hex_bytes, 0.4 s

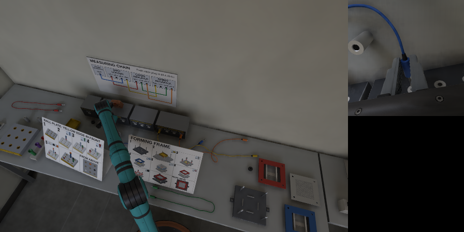R -405 1209 749, 1 100 5, -97 0 26, 14. Base. Camera 1268, 1 82 57, 100 -1 0

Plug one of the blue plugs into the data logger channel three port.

7AA80580B8048037D2FFF800800800
